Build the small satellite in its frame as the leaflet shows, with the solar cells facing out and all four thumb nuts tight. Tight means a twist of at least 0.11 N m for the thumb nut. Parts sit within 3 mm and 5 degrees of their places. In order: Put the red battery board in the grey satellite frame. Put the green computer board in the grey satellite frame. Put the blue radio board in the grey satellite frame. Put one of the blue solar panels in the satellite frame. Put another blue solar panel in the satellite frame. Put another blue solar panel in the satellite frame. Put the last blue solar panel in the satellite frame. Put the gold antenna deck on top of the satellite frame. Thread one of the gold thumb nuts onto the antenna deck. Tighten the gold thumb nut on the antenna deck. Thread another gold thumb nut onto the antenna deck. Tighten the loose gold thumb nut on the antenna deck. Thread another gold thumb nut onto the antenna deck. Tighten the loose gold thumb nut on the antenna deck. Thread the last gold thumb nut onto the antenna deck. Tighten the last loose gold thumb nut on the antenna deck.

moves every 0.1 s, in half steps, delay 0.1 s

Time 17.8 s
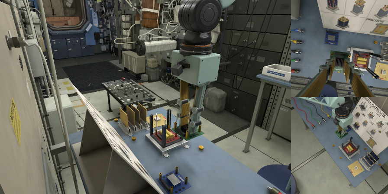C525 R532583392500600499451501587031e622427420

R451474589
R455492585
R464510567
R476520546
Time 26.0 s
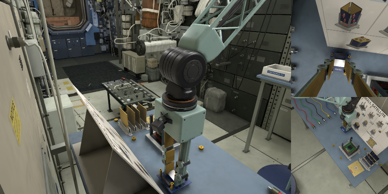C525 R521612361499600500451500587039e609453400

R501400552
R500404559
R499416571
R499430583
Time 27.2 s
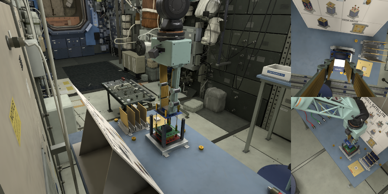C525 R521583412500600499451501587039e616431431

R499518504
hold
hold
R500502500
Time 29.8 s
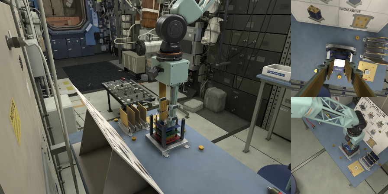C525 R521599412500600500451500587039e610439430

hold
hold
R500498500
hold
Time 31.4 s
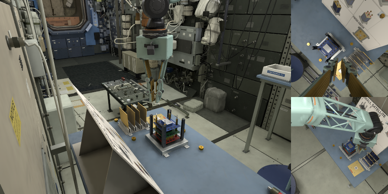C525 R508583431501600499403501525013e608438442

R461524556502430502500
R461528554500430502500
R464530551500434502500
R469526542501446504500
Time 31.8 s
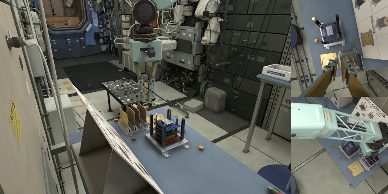C525 R499588443502600499404501472013e602447448

R476524531501458504500
R486522520501474504500
R493524509502486502500
R497516504
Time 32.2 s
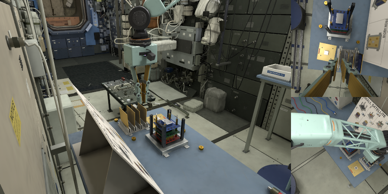C525 R496594448501600500413501451013e598452451

hold
hold
R502500500500500502500
R502500500
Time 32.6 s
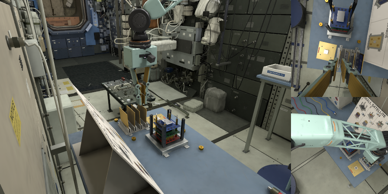C525 R496594448500600500413500451013e598452451

hold
hold
hold
R498514500
R496530501
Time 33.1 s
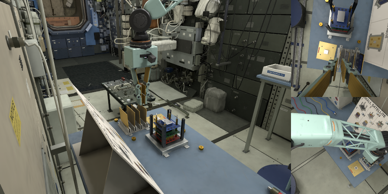C525 R496595448500600500413500451013e598452451

R496534501
R500526500
R502512500
hold
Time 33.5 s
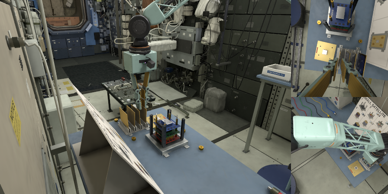C525 R495601448500600500413500451013e596455451

hold
R500500500500500500487
hold
hold
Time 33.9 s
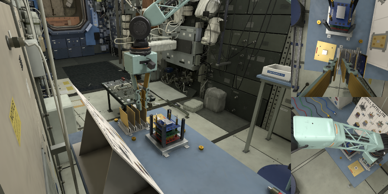C525 R496601448500600500413500451008e596455451

hold
hold
hold
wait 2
R500476500
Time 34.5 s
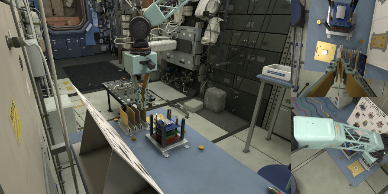C525 R496601448500600500413500451001e596455451

R500450500
R500422500
R500412500
R504402498
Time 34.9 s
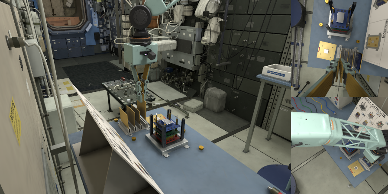C525 R495586448499600500413499451001e601447451

R511406493
R533428472
R558452450
R571466438
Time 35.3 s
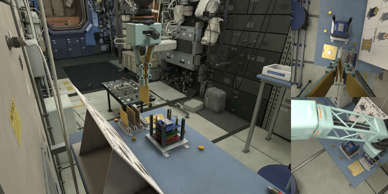C525 R502570442499600500413499451001e610435448

R575472438
R577480440497500494500
R577486440495500493500
R573492440493500493500
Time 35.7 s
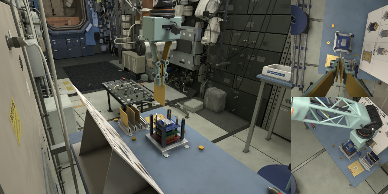C525 R521565427499600499413499451001e622423441

R563500445493500493500
R549510459
R533518474495500495500
R516522486
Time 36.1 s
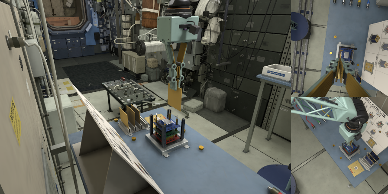C525 R530567419501600497413500451001e627418438

R505524495
R502516500
hold
hold
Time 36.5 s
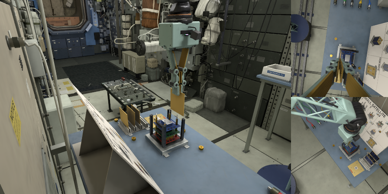C525 R531570419502600496413500451001e626420438

hold
R500506500
R500510500
R498510500
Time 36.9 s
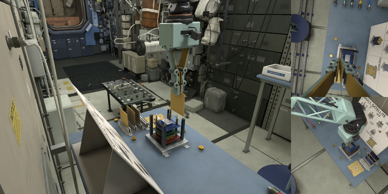C525 R531571419503600496413500451001e625420438

R498508500
R498506502
R499504504500500502500
R500504500504500503500
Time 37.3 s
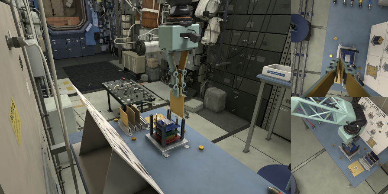C525 R531572419502600496413500451001e625421438

R503506494509500505500
R503506494509500505500
hold
hold
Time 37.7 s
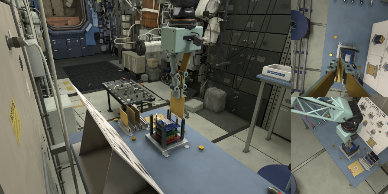C525 R531573418499600500413499451001e626420435

hold
R500520502
R500542500
R498558500
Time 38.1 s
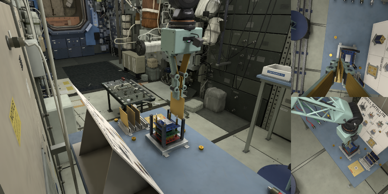C525 R531578418500600499413500451001e624422435

R500556500
R502554500
R502550500
R500538498
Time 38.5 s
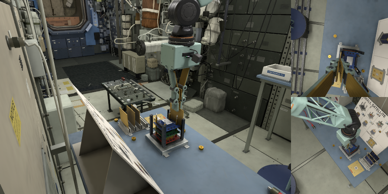C525 R531591418500600500413500451001e619427434

R500522500
R500516500
R500516500
R500514500
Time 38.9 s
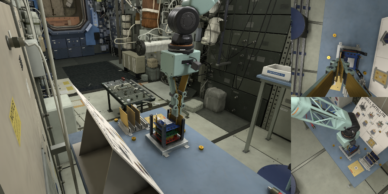C525 R531595418499600500413499451001e617429433

R500512500
hold
hold
R500504500500500500510
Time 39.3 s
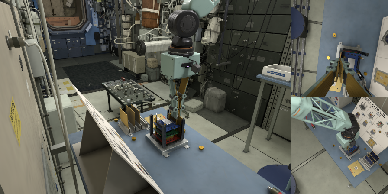C525 R531596418499600500413499451001e616430433

R500502500500500498507
hold
hold
R500500500
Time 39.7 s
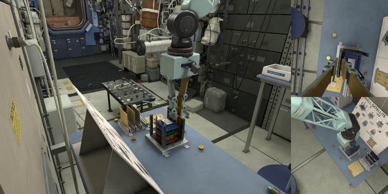C525 R531596418500600500413500451013e616431433

hold
hold
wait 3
R500476500
R498450502
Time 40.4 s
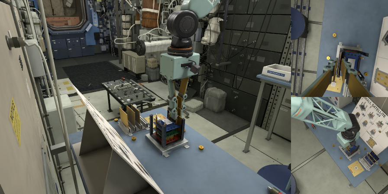C525 R531595418500600500413500451013e617430433

R483430510
R463430523
R440442536
R425456546
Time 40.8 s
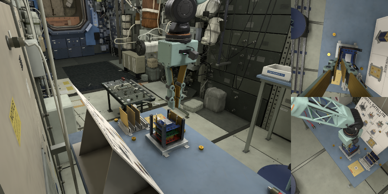C525 R526581421500600500413500451013e619426437

R414478552
R412492554
R412512554500500502500
R416532551
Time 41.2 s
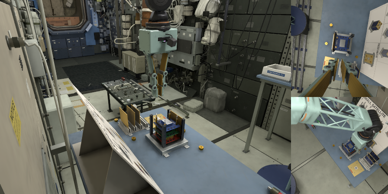C525 R506577434501600500413501451013e609437444

R425552546
R435562541
R450558531
R464548521
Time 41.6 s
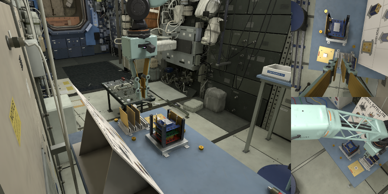C525 R492588442502600499413502451013e597454448

R479538513
R489530506
R496518501
hold
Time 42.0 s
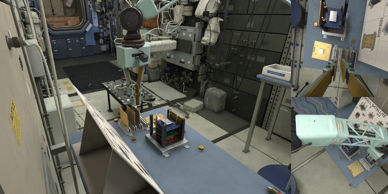C525 R489594444501600500413501451013e595458449

R500500500
hold
R500504500
R500516500
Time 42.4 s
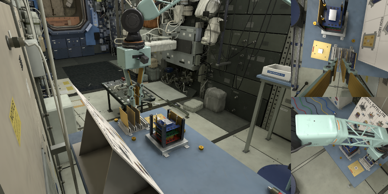C525 R489594444500600500413500451013e595458449

R498528500
R500532500
R502524500
R502512500
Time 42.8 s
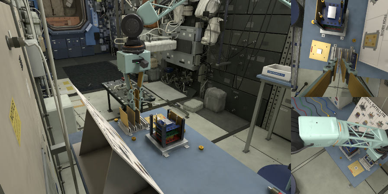C525 R489600444500600500413500451013e593461449

hold
hold
R500500500500500500487
hold
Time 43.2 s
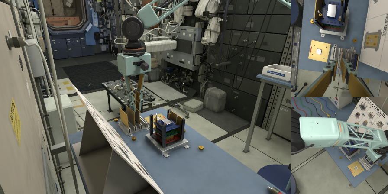C525 R489601444500600500413500451013e593461449

hold
hold
hold
hold
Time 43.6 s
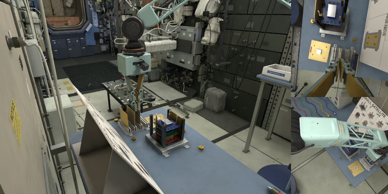C525 R489601444500600500413500451001e593461449

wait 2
R500472500
R500442500
R502410502
R500398500500502500500
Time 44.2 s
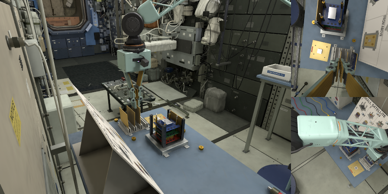C525 R489590444499600500413499451001e597455449

R503400494500516498500
R508414485500534498500
R513448476500554498500
R518474471500570498500
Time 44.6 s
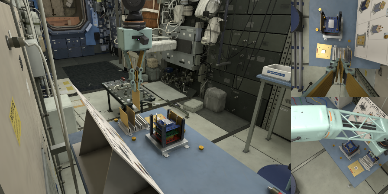C525 R491571441499600500404499474001e602446448

R516488470500576498500
R518488469500574498500
R518488467500574498500
R518488467498574498500
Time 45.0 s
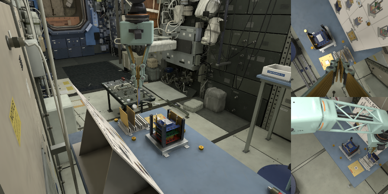C525 R494569435499600500403499524001e605442444

R518488469498574498500
R520488469500576498500
R520492467500576500500
R520492467500576500500
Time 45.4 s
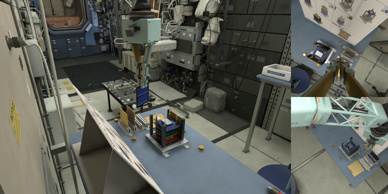C525 R499567427499600500437499578001e608438440

R518492467500574500500
R518492467500574500500
R520496467500576500500
R520498467500574500500
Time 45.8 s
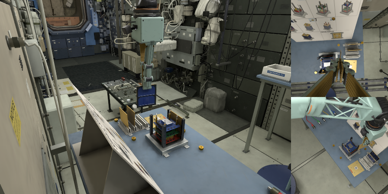C525 R502565421499600501483499599001e612435436

R518498467500572500500
R518496469500572500500
R518498469500572502500
R518500469500572502500
